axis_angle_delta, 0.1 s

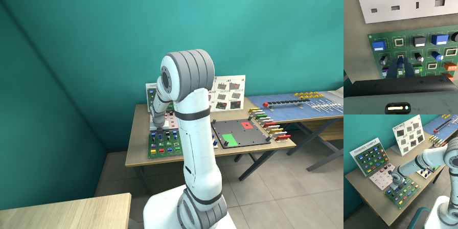R 471 63 860, 0 0 -100, -18 -98 0, 16. Camera 4 126 1470, 71 -21 -67, -29 -96 0

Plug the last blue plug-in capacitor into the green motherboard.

position: 0.0 0.0 -0.7; rotation: 0.12 -0.99 -0.06 0.1; gripper: 0.0
